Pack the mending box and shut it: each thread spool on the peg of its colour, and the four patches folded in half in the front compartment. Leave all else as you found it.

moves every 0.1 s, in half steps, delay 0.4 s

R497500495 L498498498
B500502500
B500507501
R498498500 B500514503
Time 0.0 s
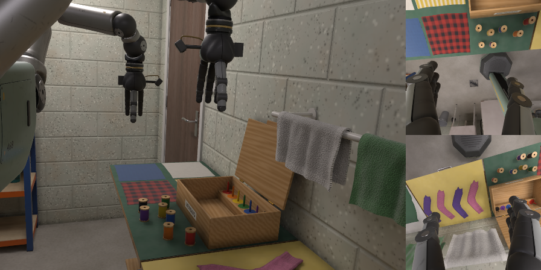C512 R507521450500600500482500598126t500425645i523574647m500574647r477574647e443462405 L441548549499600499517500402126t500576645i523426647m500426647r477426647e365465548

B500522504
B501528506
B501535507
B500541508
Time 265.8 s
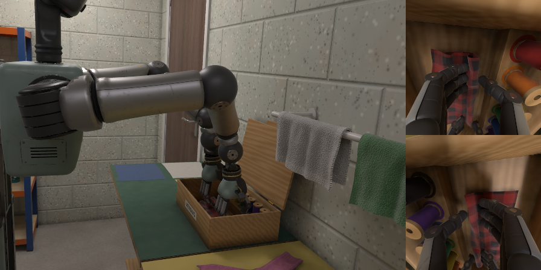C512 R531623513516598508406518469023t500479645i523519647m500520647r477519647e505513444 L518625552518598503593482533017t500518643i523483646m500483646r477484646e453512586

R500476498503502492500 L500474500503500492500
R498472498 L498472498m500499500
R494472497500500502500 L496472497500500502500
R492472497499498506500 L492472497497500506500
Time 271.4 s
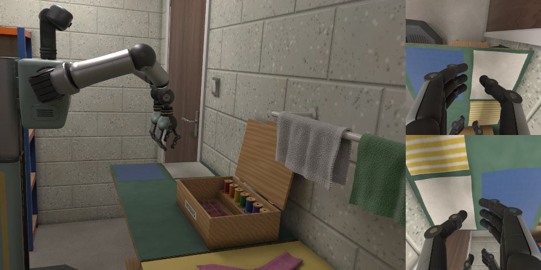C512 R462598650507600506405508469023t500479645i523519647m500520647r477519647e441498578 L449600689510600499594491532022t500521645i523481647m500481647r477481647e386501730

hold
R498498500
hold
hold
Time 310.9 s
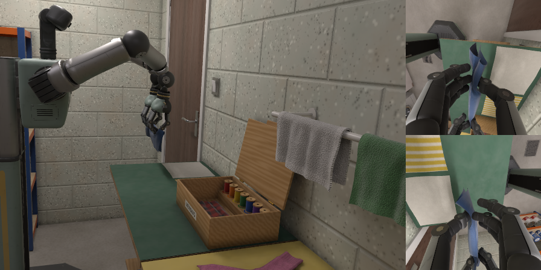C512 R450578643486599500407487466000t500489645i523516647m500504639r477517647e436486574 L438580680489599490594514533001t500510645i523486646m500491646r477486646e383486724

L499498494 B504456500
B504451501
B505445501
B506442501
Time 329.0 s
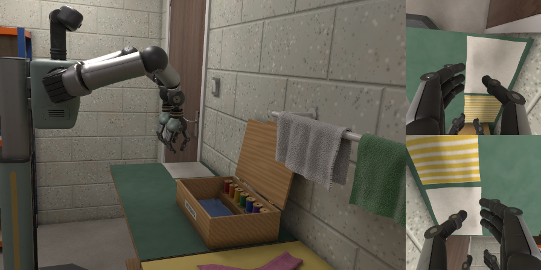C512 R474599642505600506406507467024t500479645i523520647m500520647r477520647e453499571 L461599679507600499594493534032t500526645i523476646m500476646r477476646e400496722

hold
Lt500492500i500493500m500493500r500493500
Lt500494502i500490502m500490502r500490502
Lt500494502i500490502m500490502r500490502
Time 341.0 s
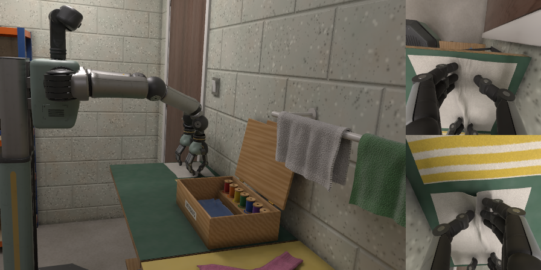C512 R499628656500600500406500467007t500493643i523523647m500518643r477524647e449528606 L485630697499600499595501532029t500510645i523463646m500463647r477455648e415528703

Rm500492497
Rm500492496r500499500
hold
Rm500492496
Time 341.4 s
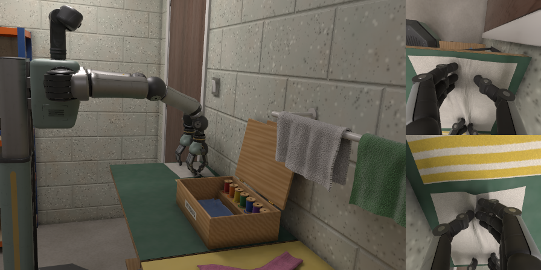C512 R499628656500600500406500467000t500493644i523517646m500510640r477518647e449528606 L485630697499600499595501532029t500510645i523463646m500463647r477455648e415528703

hold
hold
hold
hold
hold
Rm500493497
hold
hold
Rm500492496
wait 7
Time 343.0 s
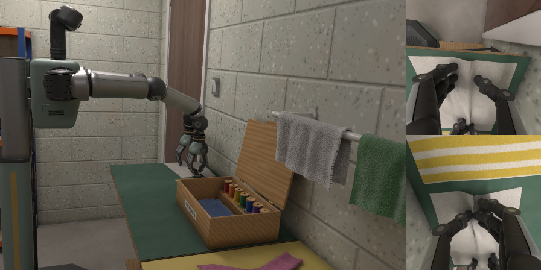C512 R499628656500600500405500467000t500490645i523517646m500506639r477516646e449528606 L485630697499600499595501532029t500510645i523463646m500463647r477455648e415528703

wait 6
L498500500
L498500498503498496500
L500498498503498494500r500507499
L500496498503500494500
L498494498503500494500r500506499
L497492495503500494500
L496492497
hold
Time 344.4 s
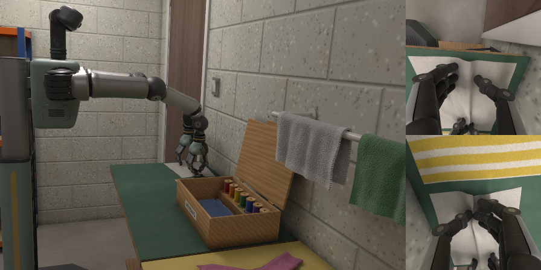C512 R499628656500600500405500467000t500490645i523517646m500506639r477516646e449528606 L485629697501600500595499533029t500510645i523464646m500463647r477459647e414527705

hold
R496498497
Li500490500m500490500r500490500
hold
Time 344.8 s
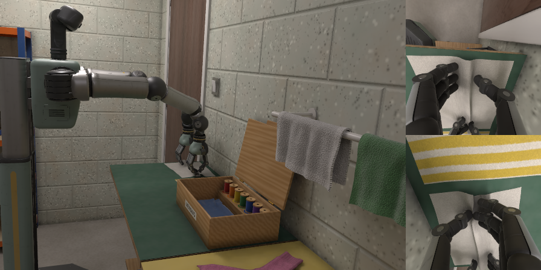C512 R499628656500600500405500467000t500490645i523517646m500506639r477516646e449528606 L485628696504600502594496532029t500510645i523464646m500463647r477463647e414526707

Li500490500m500490500r500490500
Li500490499m500490499r500490499
Li500491499m500490499r500490499
Li500492499
Li500495500m500495500r500495500
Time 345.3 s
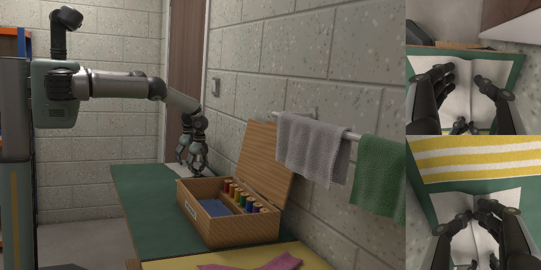C512 R499628656500600500405500467000t500490645i523517646m500506639r477516646e449528606 L485629696504600501594496532038t500510645i523455646m500454647r477454647e414526707

Lm500496500r500496500
Li500497500
Li500497500m500497500r500497500
Lm500497500r500497500
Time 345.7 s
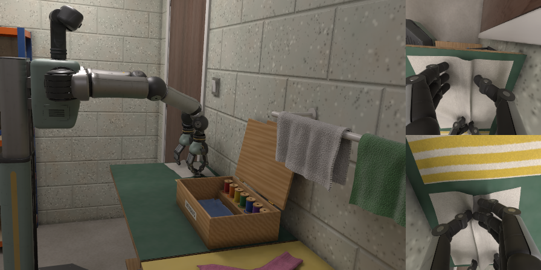C512 R499628656500600500405500467000t500490645i523517646m500506639r477516646e449528606 L485629696504600501594496532048t500510645i523445646m500444646r477444646e414526707

hold
Li500498500m500497500r500498500
Lr500498500
Lm500498500r500498500
L496500499i500498500m500498500r500498500
L496502499
L498504500
L498502500i500498500
L496502499
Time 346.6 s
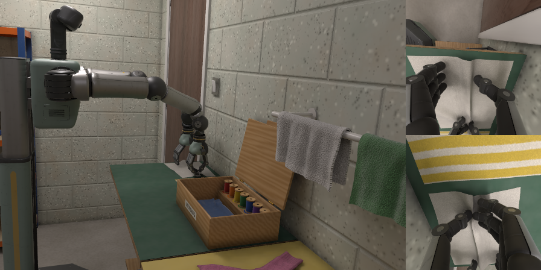C512 R499628656500600500405500467000t500490645i523517646m500506639r477516646e449528606 L485629696504600501595496532054t500510645i523440646m500438646r477439646e414526707

L496502499
L496504499
hold
hold
L496502499
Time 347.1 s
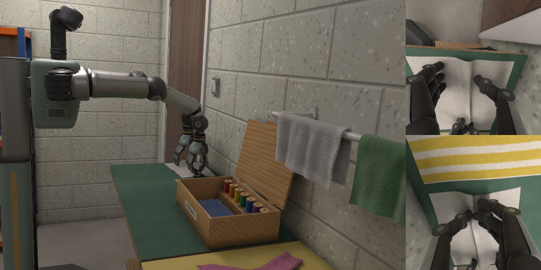C512 R499628656500600500405500467000t500490645i523517646m500506639r477516646e449528606 L485629696504600501595496532055t500510645i523439646m500437646r477438646e414527706

hold
hold
Li500510502m500510502r500510502
hold
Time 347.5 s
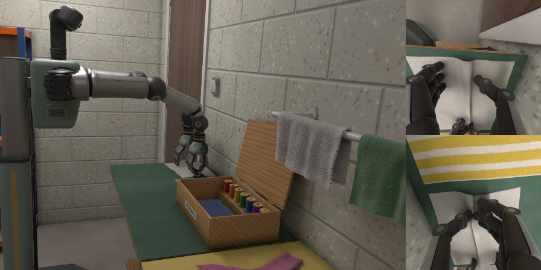C512 R499628656500600500405500467000t500490645i523517646m500506639r477516646e449528606 L485630696503600501595497532055t500510645i523439646m500437646r477438646e414527706

Li500510501m500510501r500510501
Li500510501m500510501r500510501
Li500510501m500510501r500510501
Li500510501m500510501r500510501
Li500510501m500510501r500510501
Li500510501m500510501r500510501
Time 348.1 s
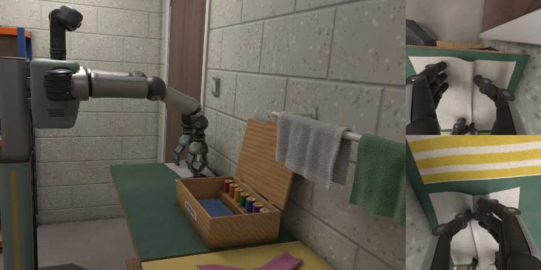C512 R499628656500600500405500467000t500490645i523517646m500506639r477516646e449528606 L485629696503600501595497532049t500510645i523445647m500444647r477445647e414527706

Li500510500m500510500r500510500
Li500510500m500510500r500510500
Li500510500m500510500r500509500
Li500509500m500509500r500509500
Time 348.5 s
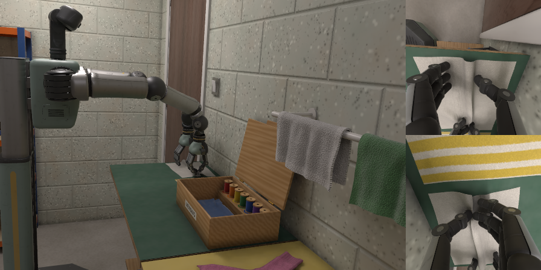C512 R499628656500600500405500467000t500490645i523517646m500506639r477516646e449528606 L485629696502600501595498532044t500510645i523449648m500449648r477450648e414527706

Li500509500m500509500
hold
Li500507499m500507499r500506499
Lr500506499
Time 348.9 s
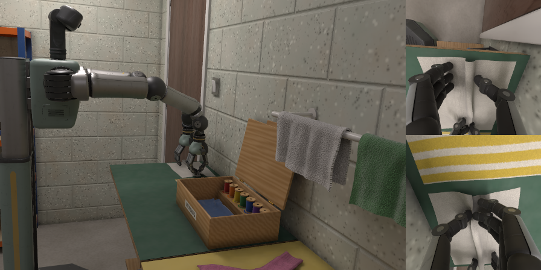C512 R499628656500600500405500467000t500490645i523517646m500506639r477516646e449528606 L485629696502600501595498532038t500510645i523456648m500455648r477455648e414527706

Lm500506499r500506499
hold
hold
hold
